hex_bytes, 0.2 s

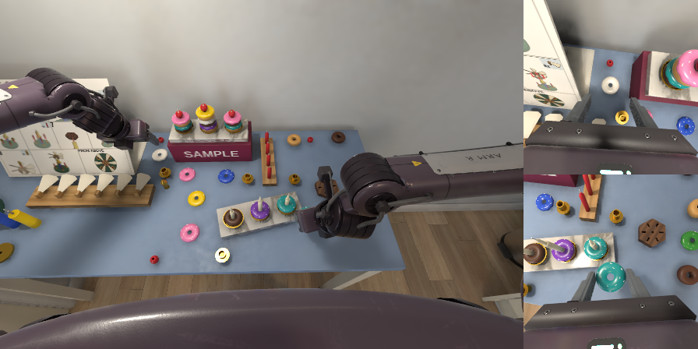R 124 542 236, -11 90 41, 97 0 26, 55. L -364 516 462, -2 90 43, 100 0 6, 70. Base. Head -2 56. Camera 638, 0 83 55, 100 0 0

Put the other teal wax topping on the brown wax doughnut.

8606207968008008008647FF7FB8018008008005D5800800800800800
